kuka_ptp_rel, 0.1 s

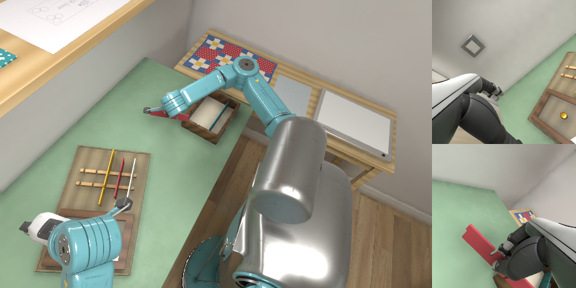R joints 107 47 -99 108 61 -111 127, 527 -317 935, 1 -6 -100, 34 -94 6, 0, tips 15 39 124, 21 54 125, 4 53 125. L joints 101 46 -41 109 71 -115 48, 504 260 1157, 0 0 -100, -100 0 0, 96, tips 15 12 123, 21 -106 124, 4 -106 125. Torso joints 232. Base. Camera 273 341 1779, 4 -58 -81, -92 -33 19

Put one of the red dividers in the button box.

R: PTP_REL {A1 2.29, A2 1.09, A3 -2.86, A4 0.72, A5 2.43, A6 -0.33, A7 3.52}
R: SET_thumb({thumb_x -1.8, thumb_y 0.3, thumb_z 0.0})
L: PTP_REL {A1 0.15, A2 -0.08, A3 0.01, A4 -0.11, A5 0.01, A6 -0.09, A7 -0.03}
